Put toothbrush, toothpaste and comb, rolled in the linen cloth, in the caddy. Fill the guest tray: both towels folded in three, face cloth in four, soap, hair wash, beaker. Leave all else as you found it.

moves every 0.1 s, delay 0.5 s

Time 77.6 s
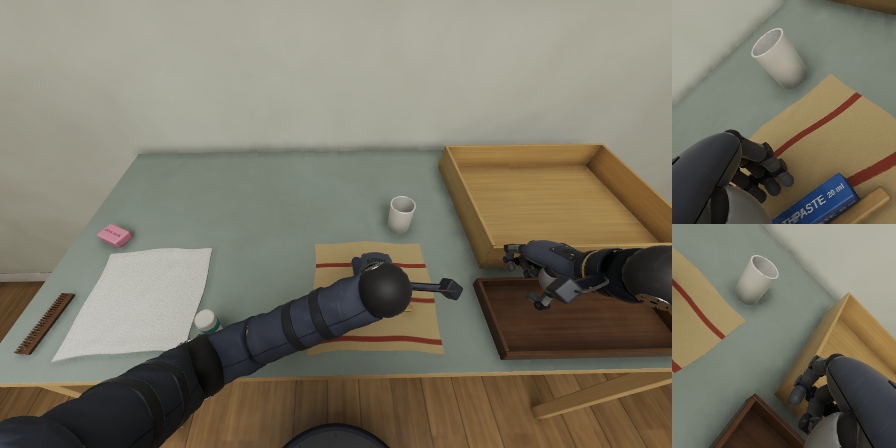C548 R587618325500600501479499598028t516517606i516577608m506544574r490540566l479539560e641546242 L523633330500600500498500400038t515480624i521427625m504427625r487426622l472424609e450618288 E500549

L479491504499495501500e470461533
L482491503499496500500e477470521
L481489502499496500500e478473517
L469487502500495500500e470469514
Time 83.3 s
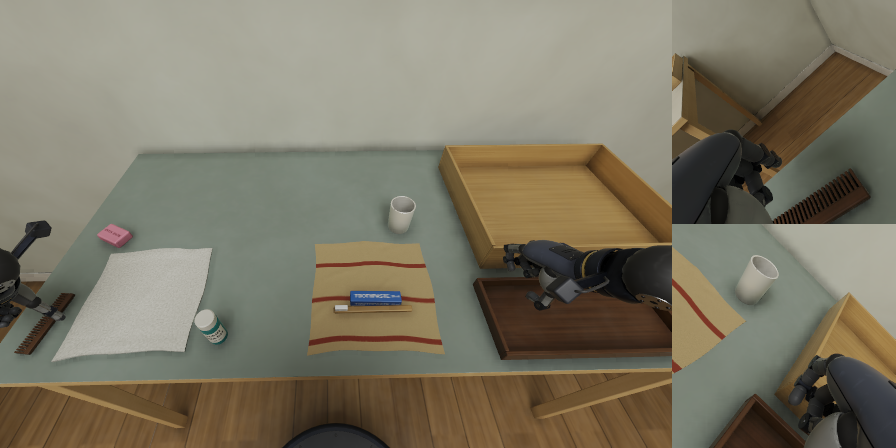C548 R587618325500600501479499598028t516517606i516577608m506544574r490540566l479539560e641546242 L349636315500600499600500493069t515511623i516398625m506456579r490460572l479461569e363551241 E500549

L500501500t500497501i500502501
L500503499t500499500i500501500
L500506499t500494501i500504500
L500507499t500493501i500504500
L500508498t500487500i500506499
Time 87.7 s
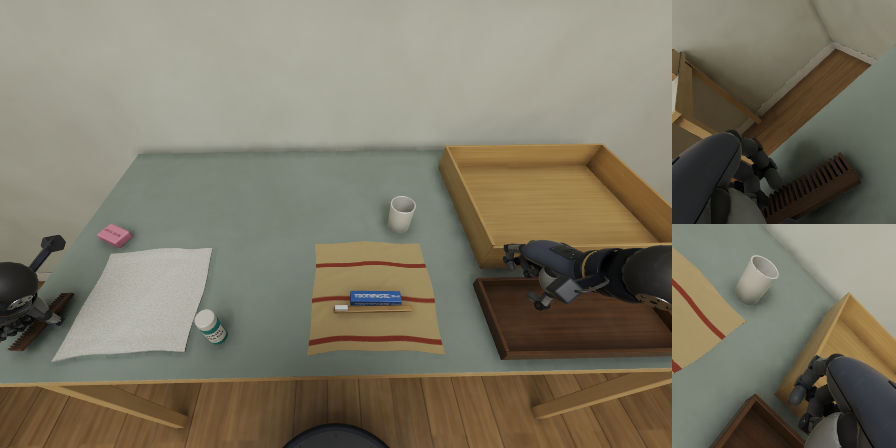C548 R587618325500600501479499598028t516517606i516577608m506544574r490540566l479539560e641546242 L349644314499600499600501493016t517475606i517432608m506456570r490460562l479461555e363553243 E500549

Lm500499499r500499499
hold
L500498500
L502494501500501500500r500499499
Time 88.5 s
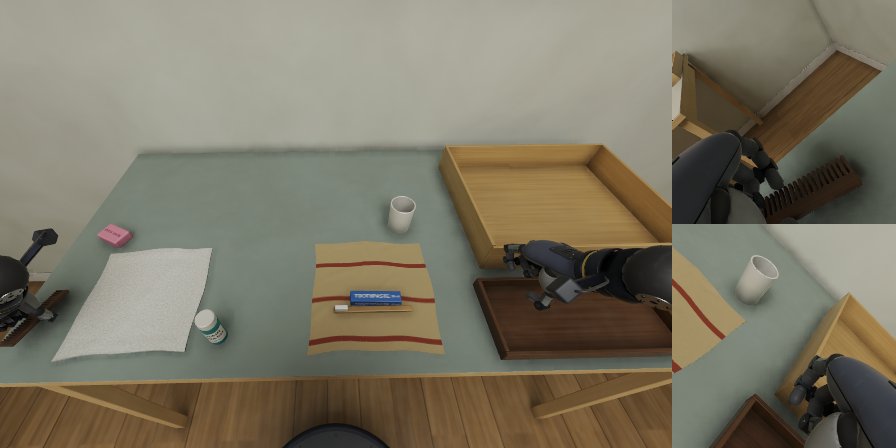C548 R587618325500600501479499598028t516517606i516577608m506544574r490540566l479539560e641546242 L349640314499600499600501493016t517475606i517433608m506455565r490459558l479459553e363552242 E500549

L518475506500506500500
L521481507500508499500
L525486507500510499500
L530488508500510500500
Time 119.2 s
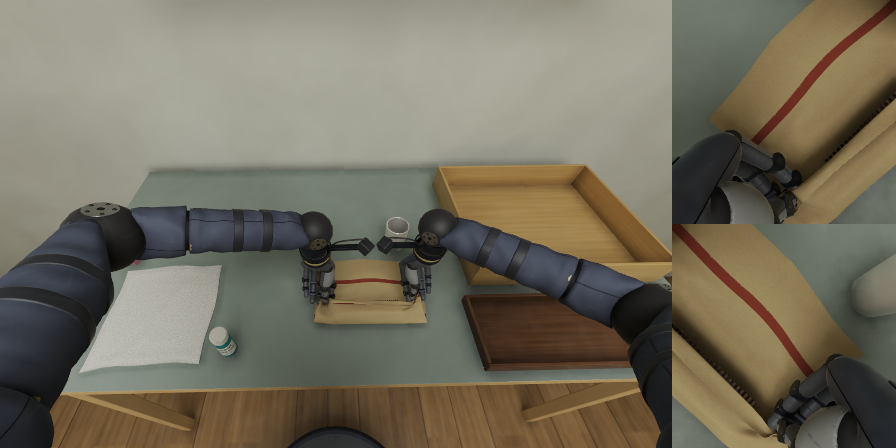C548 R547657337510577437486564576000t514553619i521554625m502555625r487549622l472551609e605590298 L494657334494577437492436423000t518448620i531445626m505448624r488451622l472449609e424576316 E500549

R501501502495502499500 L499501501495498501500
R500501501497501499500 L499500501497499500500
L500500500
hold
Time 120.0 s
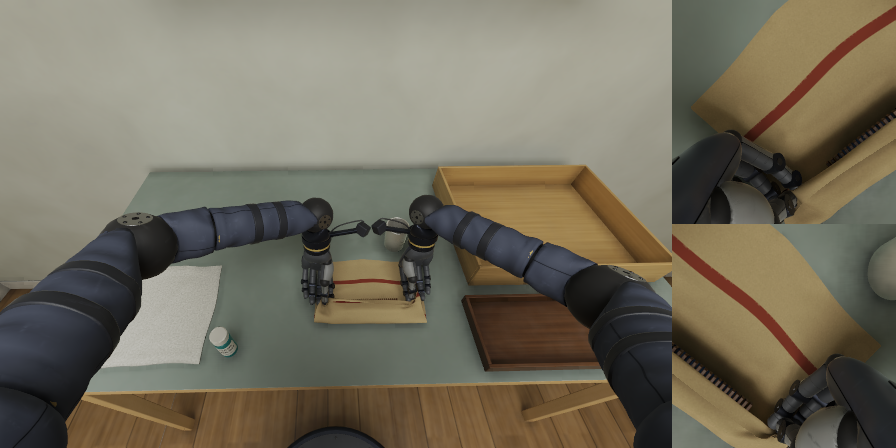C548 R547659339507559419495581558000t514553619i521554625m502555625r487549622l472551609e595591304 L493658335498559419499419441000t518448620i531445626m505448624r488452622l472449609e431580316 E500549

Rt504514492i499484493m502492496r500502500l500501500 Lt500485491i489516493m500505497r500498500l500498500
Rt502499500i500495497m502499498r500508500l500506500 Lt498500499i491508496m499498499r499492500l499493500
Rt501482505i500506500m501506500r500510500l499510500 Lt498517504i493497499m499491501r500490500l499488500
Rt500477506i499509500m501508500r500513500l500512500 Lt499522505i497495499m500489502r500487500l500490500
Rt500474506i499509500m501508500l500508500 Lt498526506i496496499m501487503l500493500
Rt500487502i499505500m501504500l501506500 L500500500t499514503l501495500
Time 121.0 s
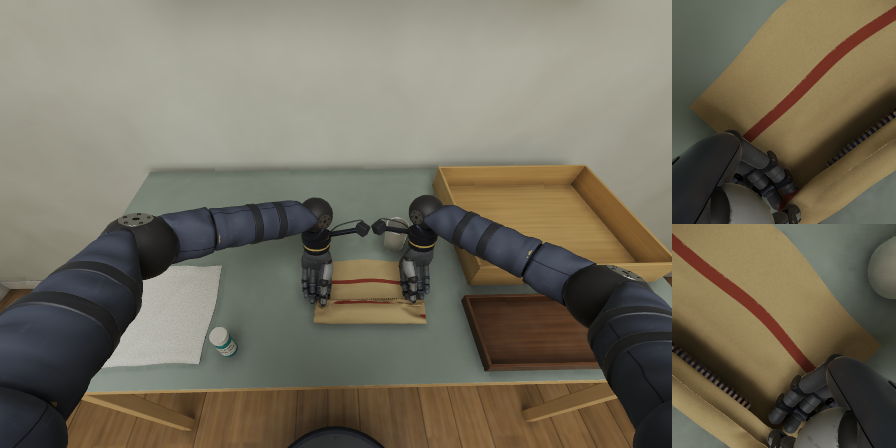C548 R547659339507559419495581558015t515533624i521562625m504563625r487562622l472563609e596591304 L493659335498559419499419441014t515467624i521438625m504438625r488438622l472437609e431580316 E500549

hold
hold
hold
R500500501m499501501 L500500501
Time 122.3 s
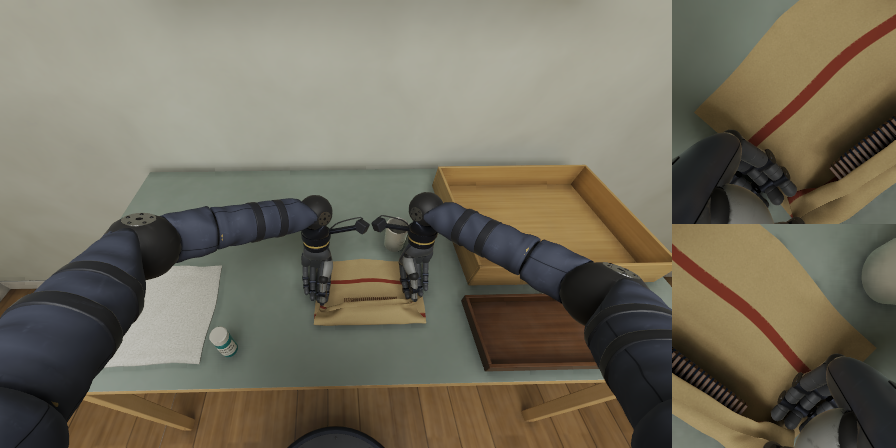C548 R547658342507559419495581558018t515530625i521563625m503564626r487564622l473566609e593590306 L493659338498559419499419441018t515470625i520437625m504436625r488436622l472434609e433580316 E500549

R500488509515497502500t500497500i500503500m500503500r500503500l500503500 L500489511515503499500t500503500i500497500m500497500r500497500l500497500
R500493509515497502500t500497500r500503500l500502500 L501493511515503498500t500503500i500498500m500497500r500498500l500497500
R500495509514497503500i500502500m500502500l500503500 L501495510515503498500i500498500r500498500
R500495508514497503500t500497500i500502500m500502500r500502500l500503500 L500496509515503498500t500503500i500498500m500498500r500498500l500498500
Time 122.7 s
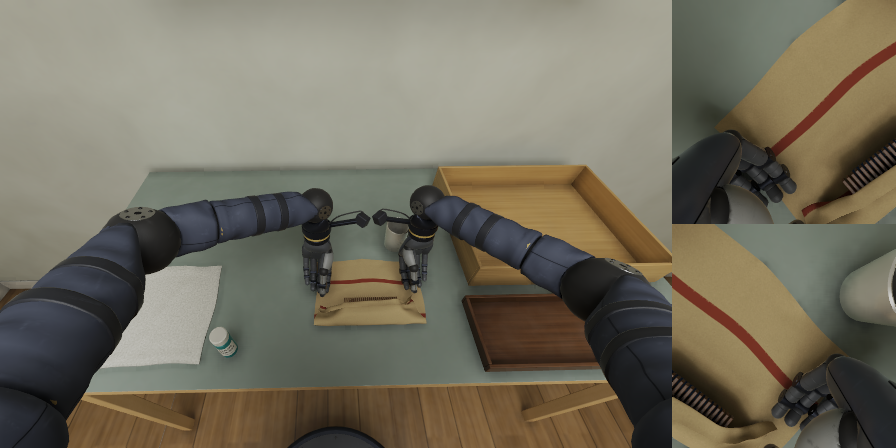C548 R547655347508568428492573568025t515527625i521566626m504567626r487567622l473569609e597588305 L493655343496568427497427432024t515473625i521434625m504433625r488433622l472431609e431575318 E500549

R500495508515497503500i500502500 L500496508515503498500
R500496508515497503500t501498500i500502500m500502500r500502500l500502500 L500496508515502498500t500502500i500498500m500498500r500498500l500498500
R500498507515498503500e513498489 L500496508515502498500
R500498507515498503500t500498500i500502500m500502500r500502500l500502500 L500497508515503498500t500502500i500498500m500498500r500498500l500498500
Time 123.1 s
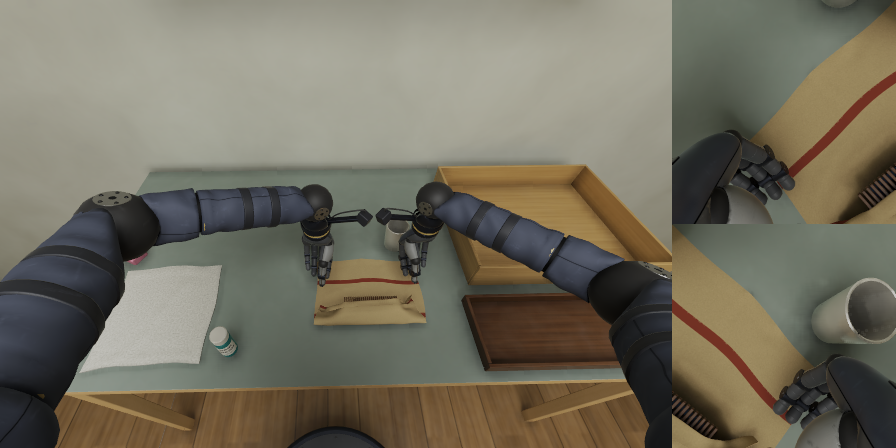C548 R547651352509583445487556582032t515524625i521570626m504570626r487571622l473572609e604586301 L493652349495583445493444417032t515477625i521430625m504430625r487429622l472427609e426571318 E500549

R500498506513498502500l500501500 L500498506513503498500
R501499504511498502500l500501500 L501500504511502498500m500499500e493499498
R501500503508498502500t500499500 L500500503508501498500l500499500
R501499502505499501500 L500500502505501499500
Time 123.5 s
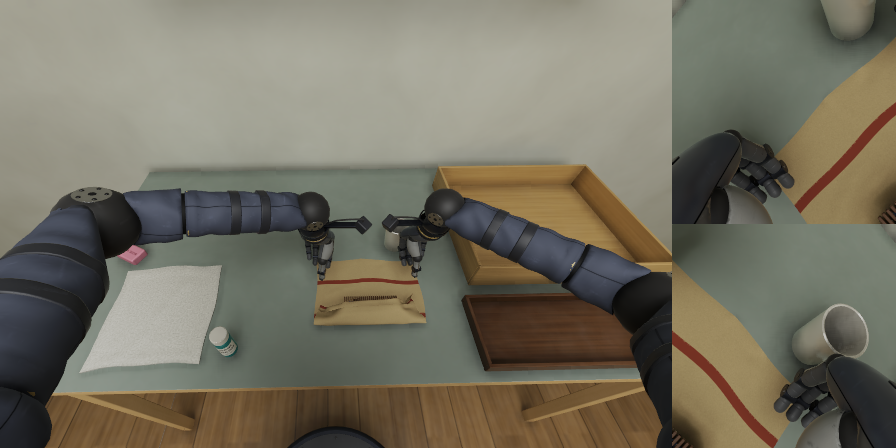C548 R547650356506593465480536591036t515521625i521572626m504572626r487573622l472575609e609586297 L493651354495594465488465407036t515479625i521428626m504428625r487427622l472425610e421569317 E500549

R500500501
R500500501501500500500 L500500500501500500500
R500500500
hold
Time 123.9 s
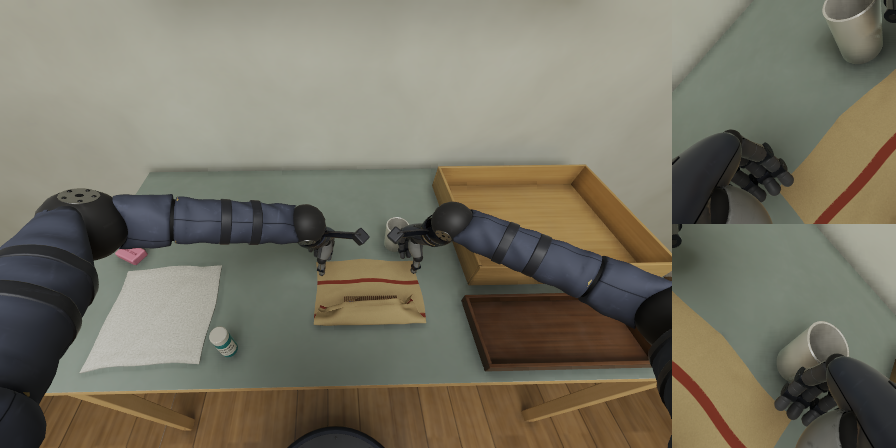C548 R547649359504598481477519595039t515520625i521574626m504574626r487574622l472576609e612586294 L493650357497598482484481403039t514480625i521426626m504426625r487426622l472424610e419569316 E500549

hold
R500500500
hold
hold
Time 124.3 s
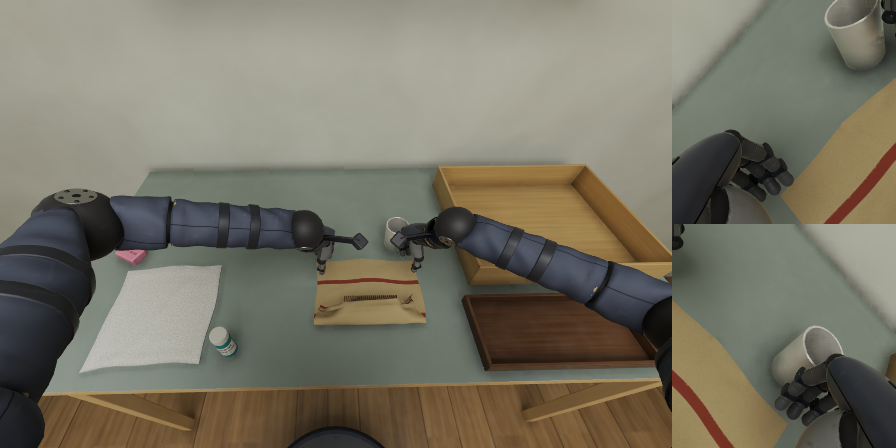C548 R547649360503599486476514596040t515519625i521574626m504574626r487574622l472577609e613587292 L493650357497599487483486402039t514480625i521426626m504426625r487425622l472423610e418569316 E500549

R500503500501501500500 L500503501501499500500
R500506500503502501500i500501500m500501500r500501500l500501500 L500507502503498500500i500499500m500499500r500499500
R500511500505503501500 L500511502505497499500
R501514501506504501500t500499500 L500514503506496499500t501501500l500499500
R501517501508506501500 L499517503508494499500
R501517501509506501500 L499517502509494499500t500501500
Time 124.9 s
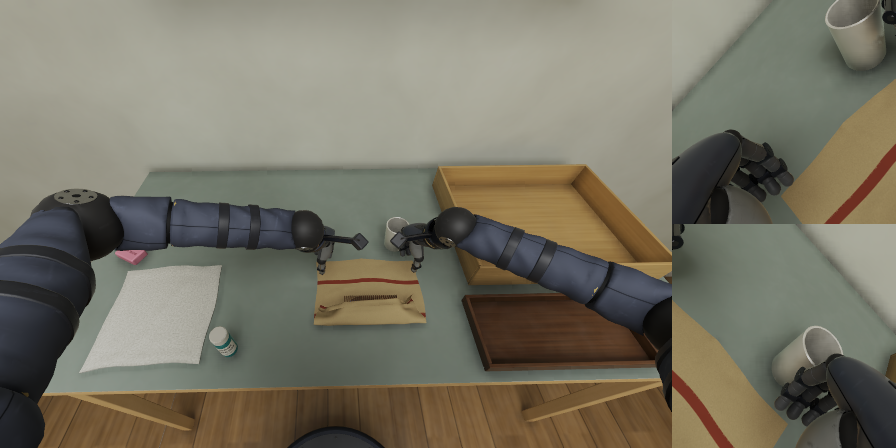C548 R547650360503599487476514596040t515519625i521574626m504574626r487574622l472577609e613587292 L494650358497599487484487402039t514481625i521426626m504426625r487425622l472423610e418569316 E500549

R500515499506504501500 L500515500506496499500
R500512499 L500513499e504507499
R500510499501500500500 L500511500501500500500
R500510499 L500508501
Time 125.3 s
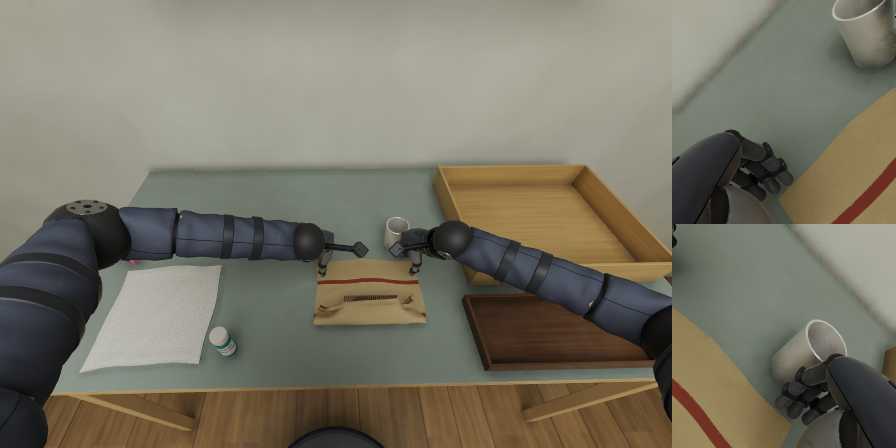C548 R547656361501600496483504598041t515519625i521575626m504575626r487575622l472577609e613591289 L493656359499600496490496401041t515481625i521425626m504425626r487425622l472423610e419575314 E500549

R499508500 L500506500
R499505500 L500504499
R500505500m500501499 L500505500
Lt501501500
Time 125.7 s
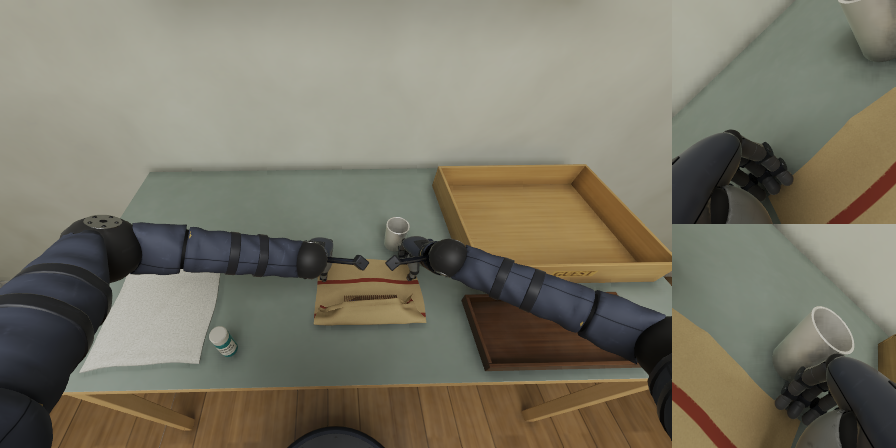C548 R547661361500600501486499599042t515519625i521575626m504575626r487575622l472577609e612595287 L493662360500600502494502400041t515481625i521425626m504425626r487425622l472422610e421579314 E500549

Rt502500500
L499505500
R501505500
Rt503500500
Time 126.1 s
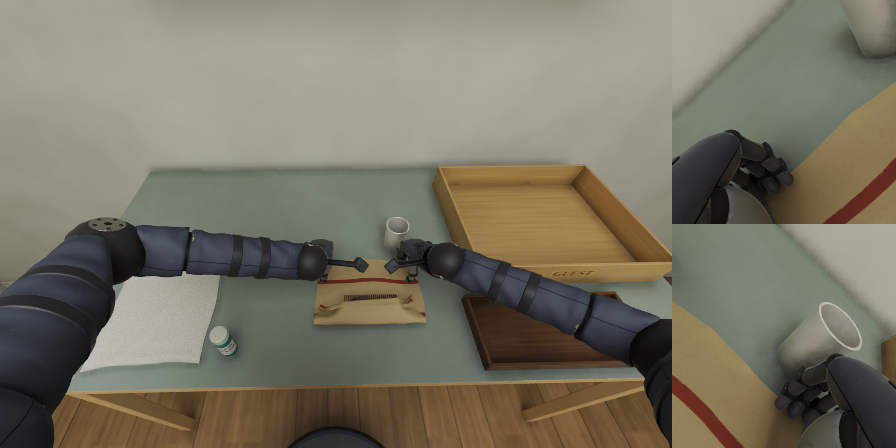C548 R547663361500600502486498599042t514518624i521575626m504575626r487575622l472577609e612596287 L494663360500600502493502400041t514481624i521425626m504425626r487425622l472422610e421580314 E500549

Lt502501500
Rt502502500i500498499m500498500r500498500l500498500 Lt501498500i500502500m500502500r500502500l500501500
Rt502507500i500495499m500499500r500494500l500494500 Lt501494499i500504499r500506500l500507500
R501505498t502517497i500490498m500496499 L500505499t502486498i500508499m500504499
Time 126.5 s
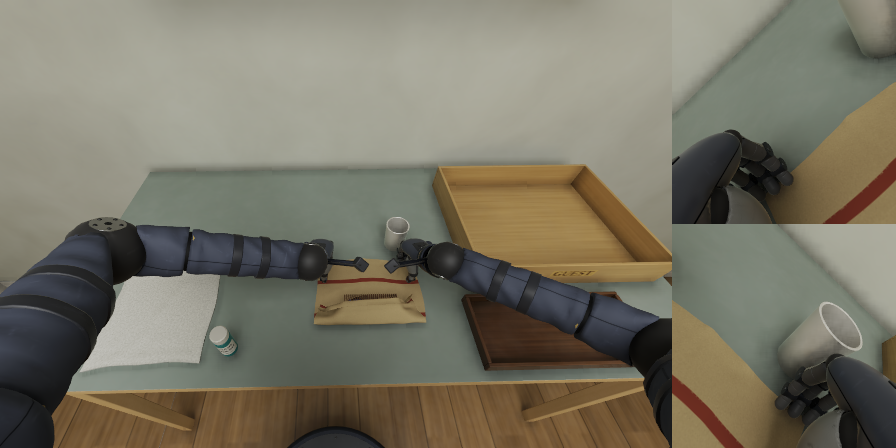C548 R547662361500600501486499599043t514518624i521575626m504576625r487575622l472577609e612596287 L494663360500600502493502400041t514481624i521425626m504425625r487425622l472422610e421580314 E500549

Rt503529492i500486497m500494498 L499505499t503474494i499513497m500507498r500505500
R501505499t504533489i499484496m500491498r500497500l500497500 L499504499t503468489i499517495m500509497r500503500l501503500
R501503499t503523491i499487496m500491498r500496500l500496500 L499503499t502475490i499515496m500509498r500504500l501504500
R501502497t501512496i500490498m500492500r500494500l500494500 L500502498t501487495i500510498m500507499r500505500l500505500
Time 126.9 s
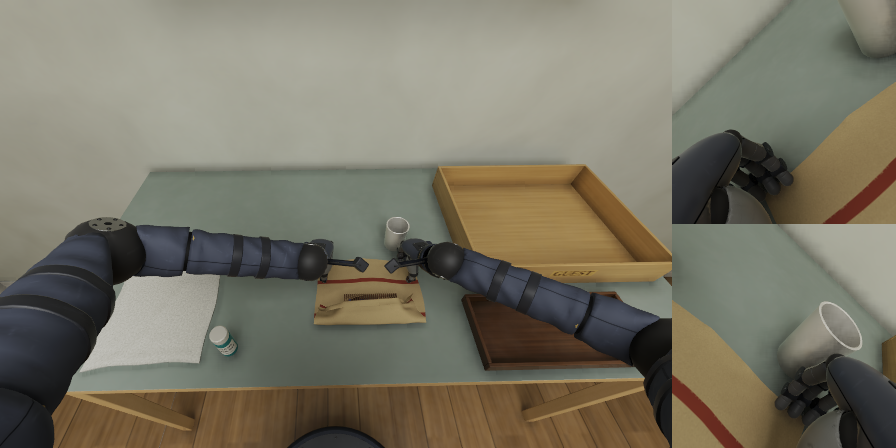C548 R547663361500600501486499599041t514518624i521573625m504574625r487573622l472575609e612596287 L494663360500600502493502400039t514481624i521427625m504426625r487427622l472424610e421580314 E500549

Rt500506499m500494500r500494500l500494500 L500501497t501491497m500505500r500506500l500505500
R501502498t501507498i500490498m500495500r500494500l500494500 L500502497t501490496i500511497m500505500r500506500l500505500
R500502498i499489497m500496500r500494500l500494500 L499502498t501490496r500505500l500505500
R500502497m500496500l501495500 L499503498i500512497m500504500r500504500l500504500
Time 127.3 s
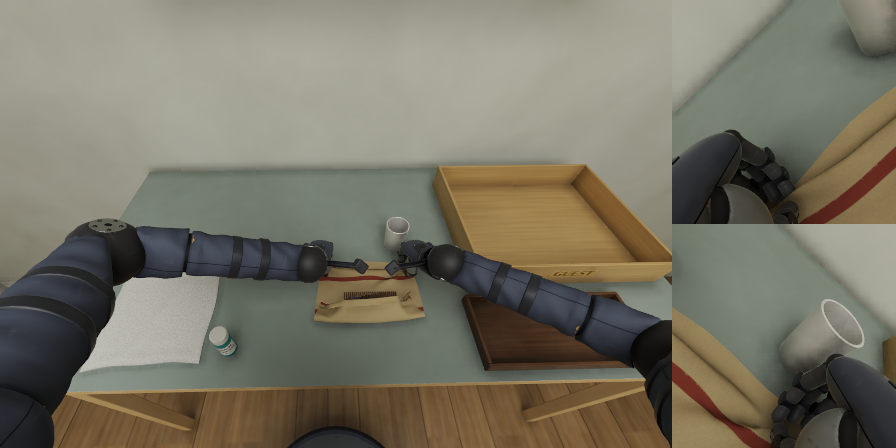C548 R547663360500600502486498599000t517549616i520558622m504565622r487568622l472570609e612596286 L494664359500600502493502400000t517454617i520441622m504436622r487433622l473431610e421580313 E500549

R501503497t501507497i499489496r500496499l501496500 L499503497t501487495i499514496m500503500r500503500l500504500
R501503497t501509497i500488496m500497500r500497499l500497500 L499503496t501485493i499515495m501504499r500503500
R501504497t502514494i500485495m500497499e501498500 Lt502483492i499517494m501504499r500503500l500503500
R501504497t502515493i499484494m500496499r500498500l500498500 L499504498t502483491i500518493m500505499r500503500l500503500
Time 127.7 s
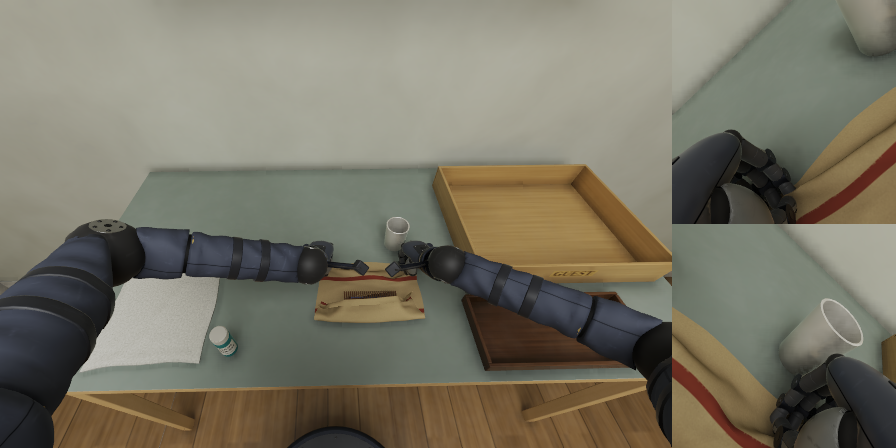C548 R547663360500600502486498599000t517550617i521557623m504558622r487560622l472562610e612596286 L494663359500600502494502400000t517453618i521440624m504442622r487440622l472437610e421581313 E500549

R501504497499500500500t502515492i498483494m500496499r500497500l500497500 L499504497t502482491
R501504497t503515492i499482493m500496499 L500504496i499519493m500505498r500502500l500502500
Rm500496499r500498500 Lt501481490
Rt503516491i500481492m501495498r500498500l500498500 Lt501481490i498520493m500504499r500502500l500502500
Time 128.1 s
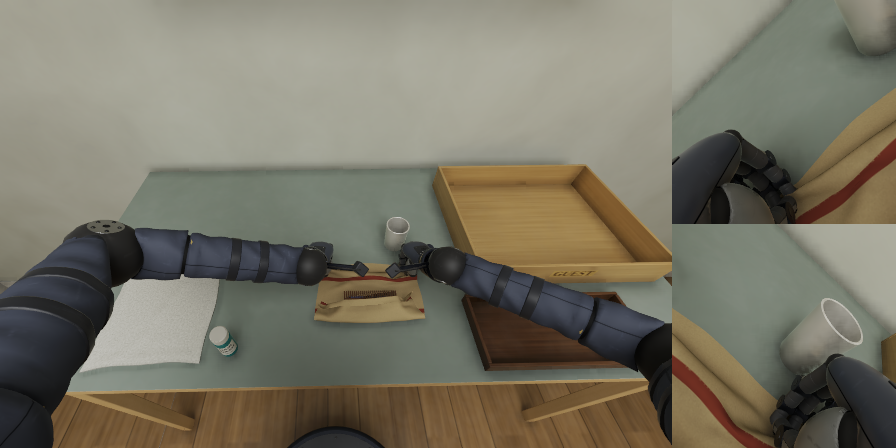C548 R547663359499600502486498599000t516550618i521556624m504555623r487556621l472558610e613596286 L494663358500600503493503400000t517452619i520440625m505445623r487444622l472441610e420581313 E500549

Rt503516491r500498500 Lt501480489i498521492
Rt503514493i495489495m501495498r500498500l500498500 Lr500502500l500502500
Rt499485509i497505504m500501503r500495500l501495500 Lt501479489i497521492m501503499
Lr500502500l501502500
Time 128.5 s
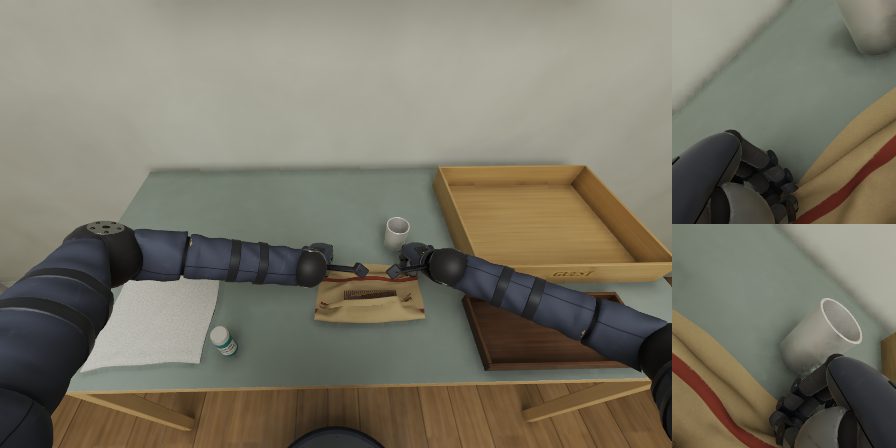C548 R548663359499600502486498599000t516552618i524554624m504553623r487553621l472555610e614595285 L494663358500600503494503400000t518452620i522440625m504448622r487446622l472444610e420581313 E500549

Rt499487508i498503503m499499503 Lt501479489i495520492
Rt500490506i499499500m500497501 Lt501480489m500504498
Rt501491505m500496500 Lr500501499l500501499
Rt501492504m501496500 Li494520491m500505498
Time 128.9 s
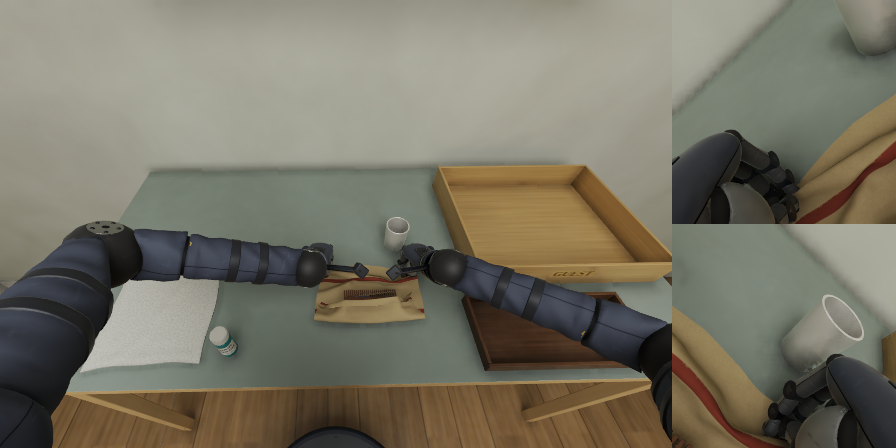C548 R548663358499600502486498599000t516557617i523546622m505552623r487550622l472552610e613595285 L494663358500600503494503400000t518451620i525442626m504450622r487448622l472446610e420581313 E500549

Rt502500499i498492497m501496498 Lr500501500
Rt504512492i497485494m501493496 Lt504480489
Rt505520486i496480491m501490495
hold
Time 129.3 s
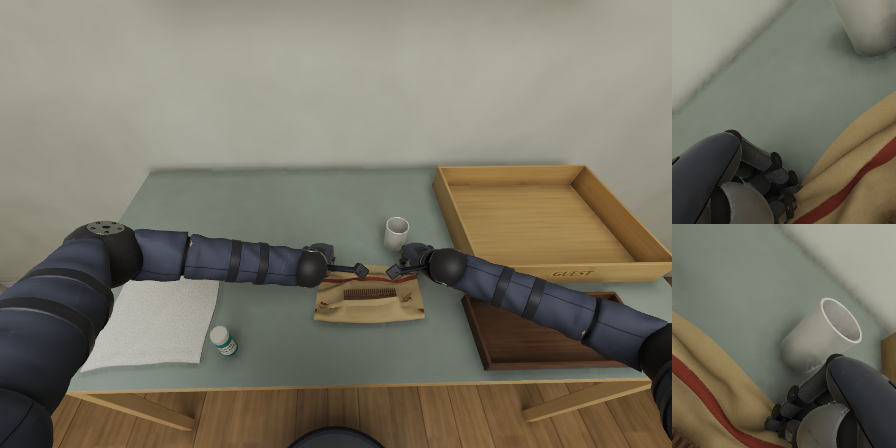C548 R547663359499600502486498599000t514555621i523550625m503550625r487547621l473549610e613595286 L494663357500600503493503400000t517449620i525443626m504449622r487450622l473448609e420581313 E500549

Rt506520488i498480490m502491495
Li501523490
hold
Ri497484492
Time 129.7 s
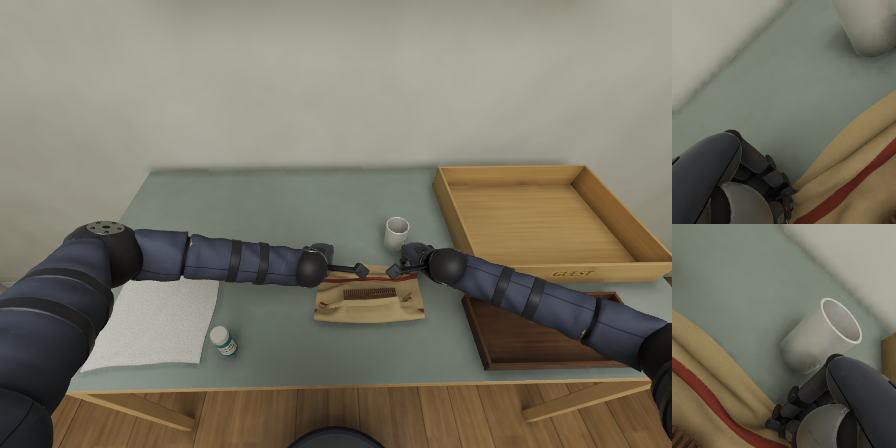C548 R547663359499600502486498599000t513556619i520550625m502550625r487547621l473549610e613595286 L494663357500600503493503400000t514448619i519442626m503449623r487451622l473448609e420581313 E500549

hold
hold
hold
hold
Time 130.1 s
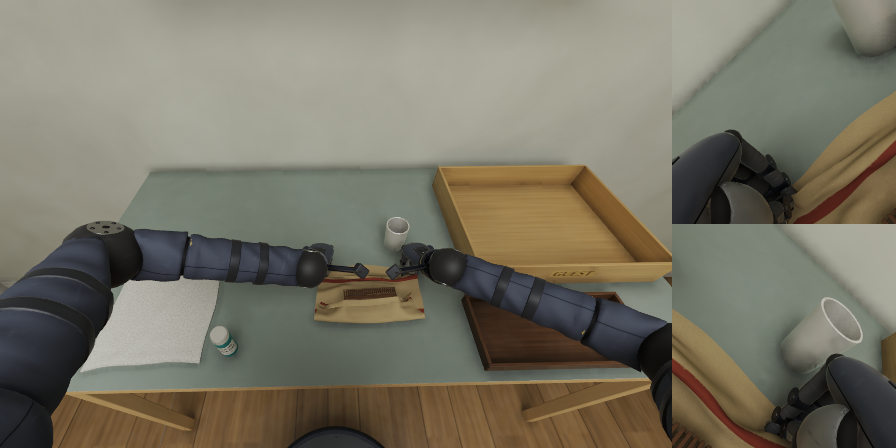C548 R547663359499600502486498599000t513556619i522546624m502549624r487547621l473549610e613595286 L494663357500600503493503400000t515448619i519441626m503449623r487451622l473448609e420581313 E500549

hold
hold
hold
hold
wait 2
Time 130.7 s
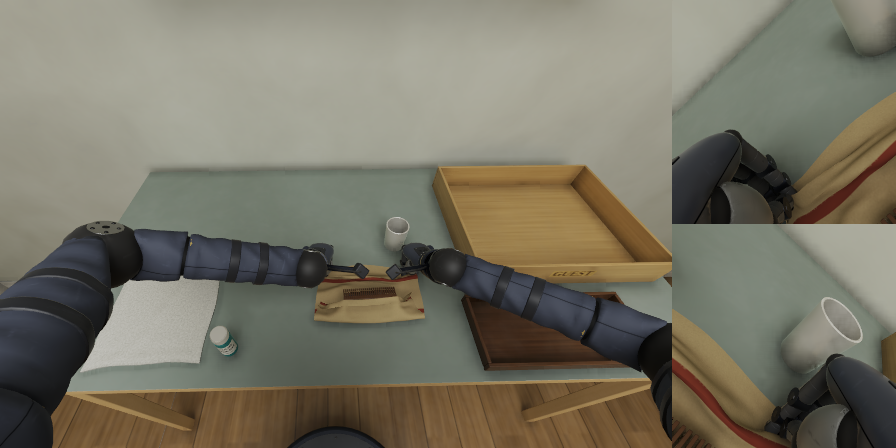C548 R547663358499600502486498599000t513556619i522547624m502549624r487547621l473549610e613595286 L494663357500600503493503400000t515448619i519441626m503449623r487451622l473448609e420581313 E500549

hold
hold
hold
hold
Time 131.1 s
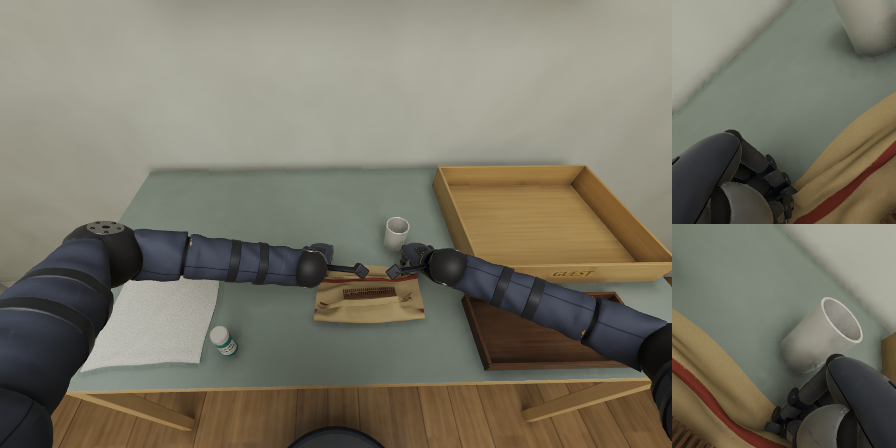C548 R547663358499600502486498599000t513556619i522547624m502549624r487547621l473549610e613595286 L494663357500600503493503400000t515448619i519441626m503449623r487451622l473448609e420581313 E500549

hold
hold
hold
hold
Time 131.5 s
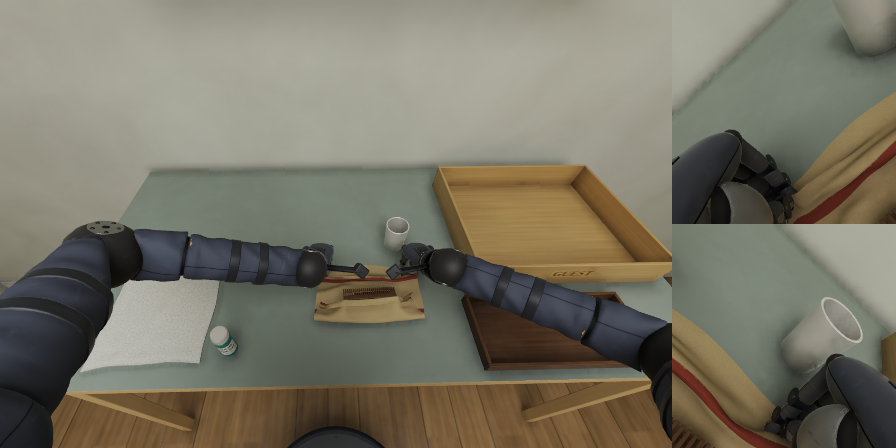C548 R547663358499600502486498599000t513556619i522547624m502549624r487547621l473549610e613595286 L494663357500600503493503400000t515448619i519441626m503449623r487451622l473448609e420581313 E500549

hold
hold
hold
hold
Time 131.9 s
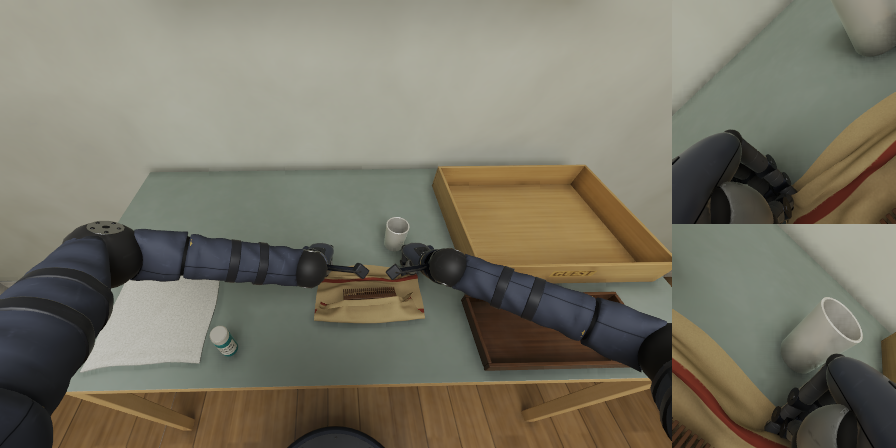C548 R547663358499600502486498599000t513557619i522547624m502549624r487547621l473549610e613595286 L494663357500600503493503400000t515448619i519441626m503449623r487451622l473448609e420581313 E500549

hold
hold
hold
hold
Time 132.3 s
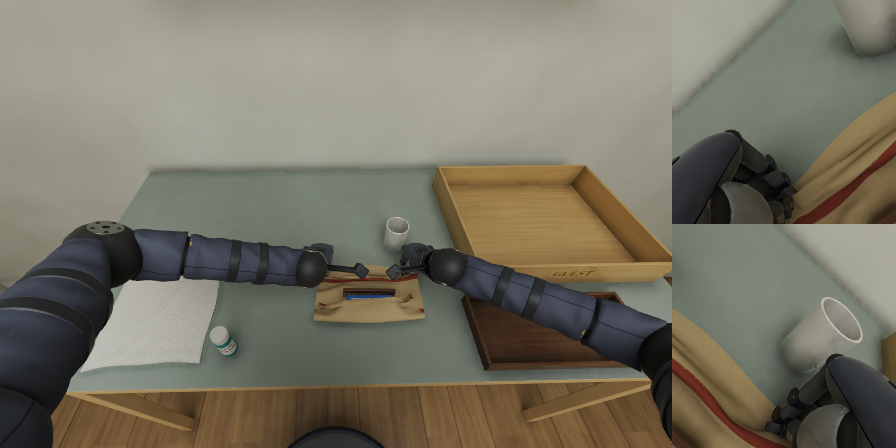C548 R547663358499600502486498599000t513557619i522547624m502549624r487547621l473549610e613595286 L494663357500600503493503400000t515448619i519441626m503449623r487451622l473448609e420581313 E500549

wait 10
R502503500t505515491i497486493m503493496r500501500l499501500 L499503501t504484491i500521491m501505498r500499500
R502502500t504502499i499495497m502497498r500504500l500504500 L499502501t502498498i501512495m501500500r500495500l500495501
R501500500t502483505i499508501m501508501r500508500l499511500 L499500501t501513504i502502499m500494502r500492500l500493500
R500497500t501482506m500506501r500508500l499507500 L499498500t501517505i503501499m501493502r500492500l500493500
R500495501t501474506i499515501m501514501r500513500l499513500 L500495501t500527505i501492499m501483502r501492499l499488500
R500494502t501480506i500508501m501506501r500504500l501503500 L500494502t499516503i500496499m501492501r500495500l500494500
R500493502t501471507i501516502m500512501r500510500l501508500 L500493502t499512500i500490500m501489500r500490500l500491500
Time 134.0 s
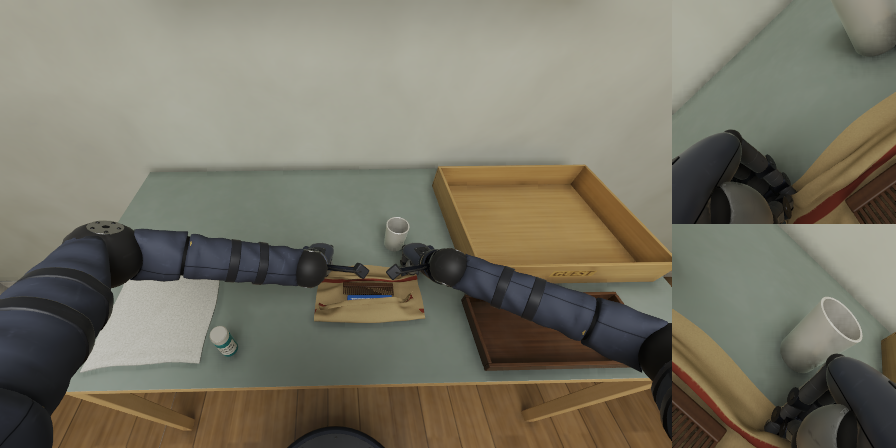C548 R548663358499600502486498599000t514556619i523547624m504550624r487548621l472550610e614595285 L494663357500600502493502400000t514449619i518441626m503449623r487449622l472447609e420581313 E500549

R500491501t501466508i500519503m500512502r500511500l501509500 L500491500t500506500i500492500m500493500r500489500l501491500
R500485496 L500485494r500491500e496490502
R499479490i500521504m500512502r500506500l500508499 L500480487l500495500e494488502
R498482485i499509501m501508501 L500482481t500501500e493493500
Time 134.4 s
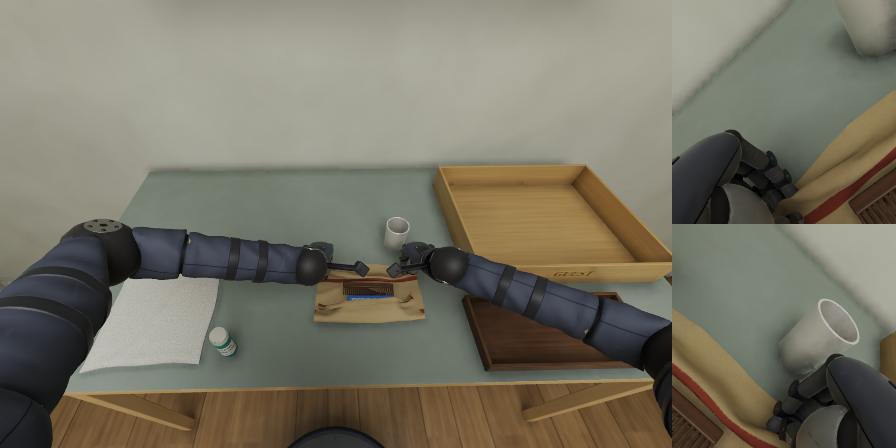C548 R548661358500600501486498599000t514556616i522550622m504554623r487560621l472562610e614594285 L494661357500600502493502400021t515472624i521436625m504435625r488440621l472435609e420580313 E500549

R499489481l500502500 L500489477e494497499
R499496478 L500496475
R500499476 L501499473
R500501475 L501500473
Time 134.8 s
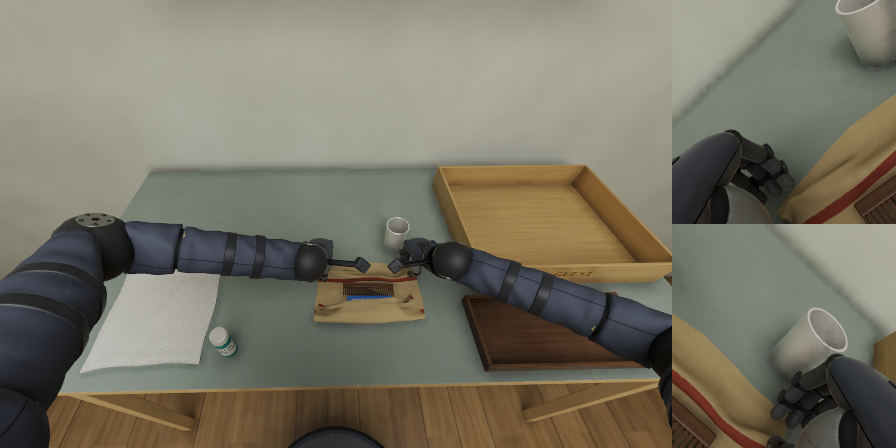C548 R547655356499600502486498599026t515526624i522568625m503566625r487571621l473572609e616592285 L494656355500600502493502400034t515477624i521429625m504429625r488429621l473427609e418576313 E500549

R499501476 L500499476
R498500481 L499500481e500502499
R499500487 L499500486
R500501493 L500500493
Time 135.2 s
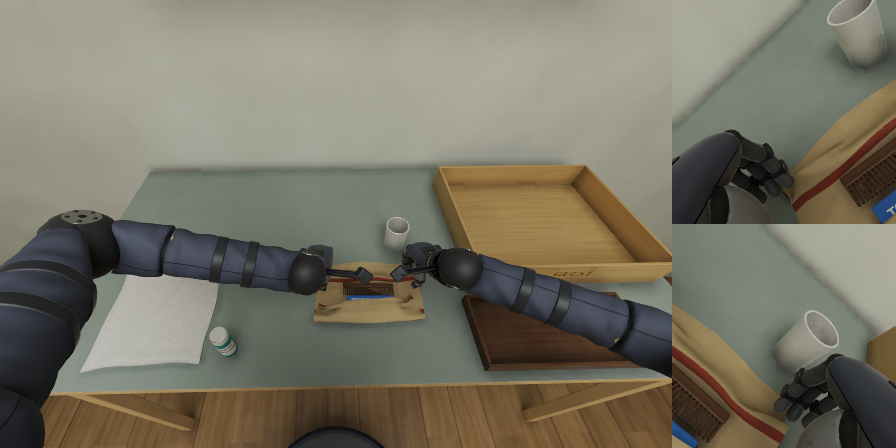C548 R547652347499600502486498599034t515522624i521571625m504571625r487572621l472574609e619591281 L494652344500600502494502400034t515478624i521429625m504428625r488429621l472426609e415577312 E500549

L500501498
hold
hold
R499501500500499500500 L500502500
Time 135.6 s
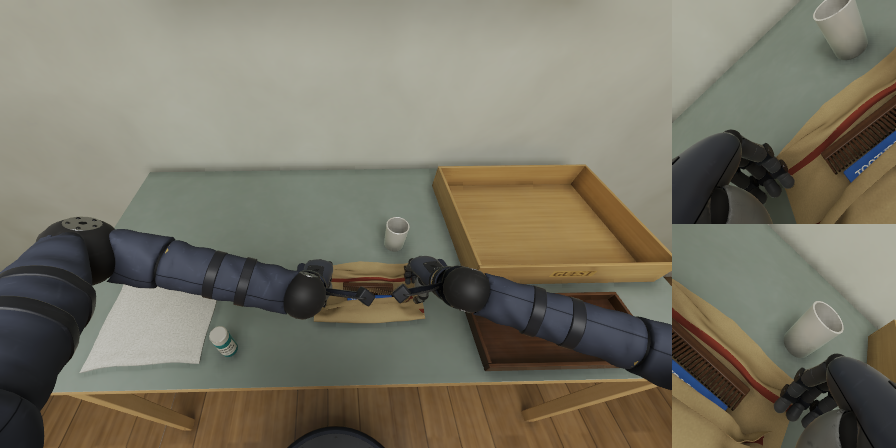C548 R547652339499600502486498599034t515522624i521571625m504572625r487572621l472574609e622591277 L494652336500600502493502400034t515478624i521429625m504428625r488429621l472426609e415578312 E500549

R499504500500498500500 L500505499
R499508500500496500500 L500508499500501500500
R498511499500495500500 L500510499
R498512499500494500500e500499501 L500512499500501500500
R499513499500494500500 L500513499500501500500
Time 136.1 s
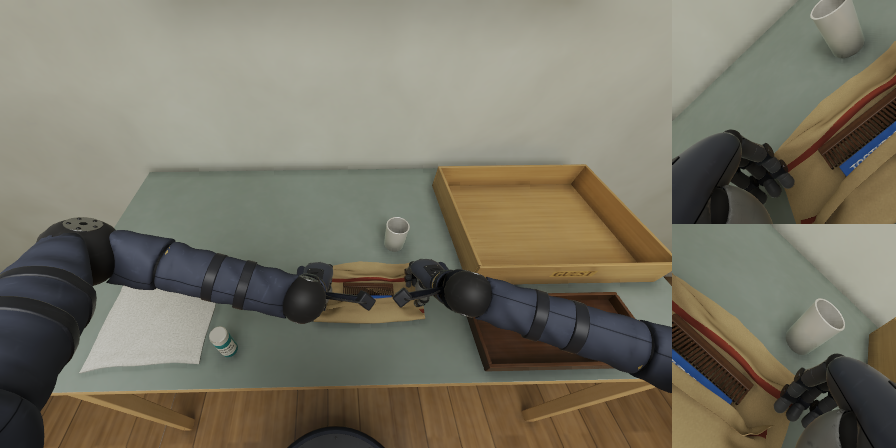C548 R547652338500600501485498599034t515522624i521571625m504572625r487572621l472574609e622591276 L494652335500600502493502400034t515478624i521429625m504428625r488429621l472426609e415578312 E500549

R499512500500494500500 L500513499500501500500
R498511499500494500500 L500511499500501500500
R498508499500495500500 L500508499500501500500
R499505499500497500500 L501506499
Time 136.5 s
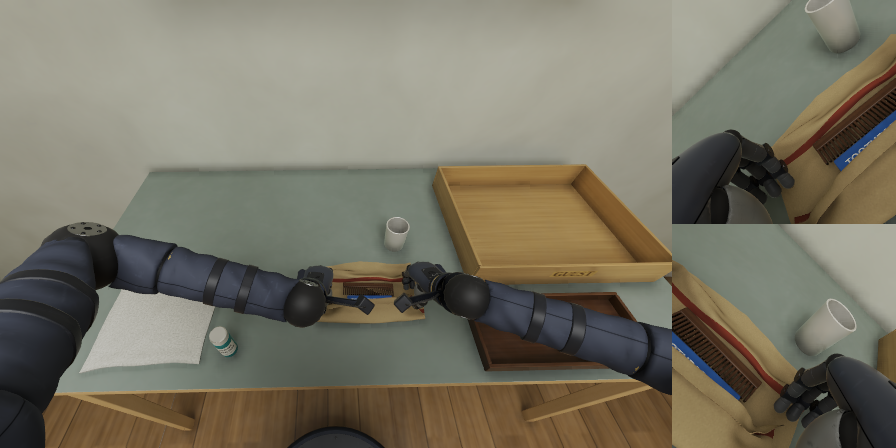C548 R546657338500600501478499598034t515522624i521571625m504572625r487572621l472574609e622591276 L494657335500600502492502400034t515478624i521429625m504428625r488429621l472426609e415581311 E500549

Le502500501
R500501500
hold
hold
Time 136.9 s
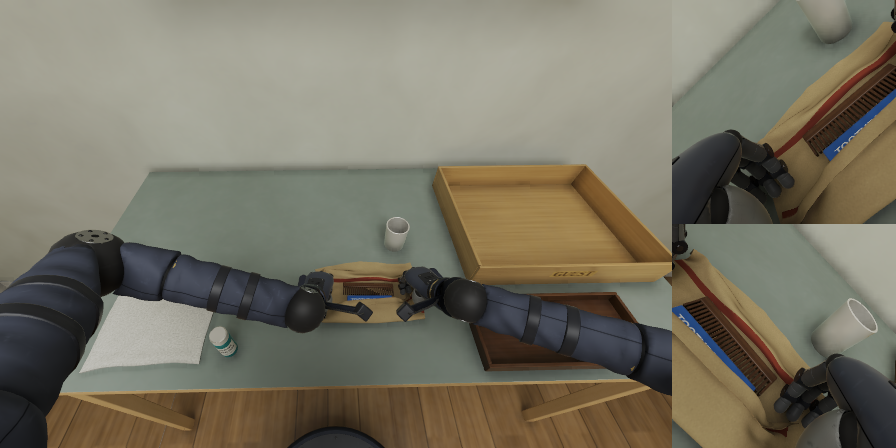C548 R546661338500600501470499595034t515522624i521571625m504572625r487572621l472574609e622592276 L494661334499600502491502400034t515478624i521429625m504428625r488429621l472426609e416583310 E500549

Rt500503500i500497500m500497500r500497500l500497500 Lt500497500i500503500m500504500r500503500l500503500
Rt500505500i500498500m500499500r500495500l500495500 Li500501500m500501500r500505500l500505500
Rt500503500i500498500m500497500r500498500l500498500 Lt500491498i500503499m500502499l500505500
Rt500505499i500498500r500495500l500495500 Lt500499500i499500500m500501500r500503500
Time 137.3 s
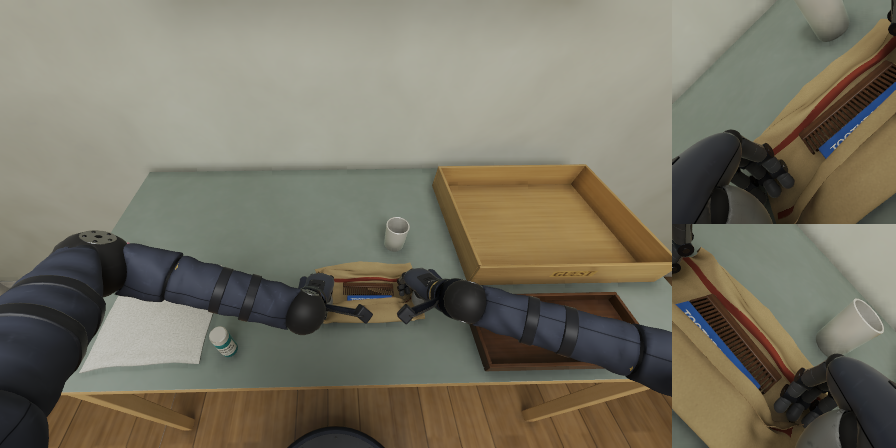C548 R546662338499600501469499595034t515522624i521571625m504572625r487572621l472574609e621592276 L494662334500600502491502400034t515478624i521429625m504428625r488429621l472426609e416583310 E500549

Rt501509498i500495499m500497499 Lt500494499i500503500m500502500r500503500l500503500
Rt501510498i500495499m500497499r500496500l500496500 Lt500503501i500500501r500498500l500498500
Rt501509498i500495499m500497499r500498500l500498500 Lt500498500r500501500l500502500
Rt501510497i500494499m500496499r500498500l500498500 Lt500493499i500503500m500502500r500502500
Rt500509497i500495499m500496499r500498500l500498500 Lt500497500i500505500m500504500l500503500
